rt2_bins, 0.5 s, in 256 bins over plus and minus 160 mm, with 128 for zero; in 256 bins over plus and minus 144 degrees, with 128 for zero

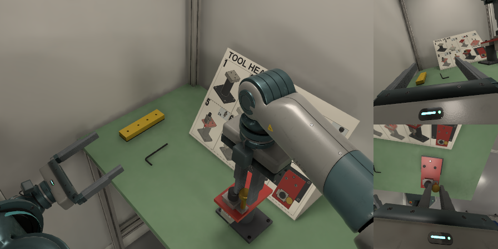R 467 -309 198, -1 0 -100, -24 -97 0, 25. L 421 87 99, 93 -28 23, -27 -96 -9, 128. Base. Camera 58 -461 788, 58 44 -69, 60 -80 0

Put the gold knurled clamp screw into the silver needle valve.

0 127 127 128 128 128 74 255 128 128 128 128 128 128 0 128 128 128
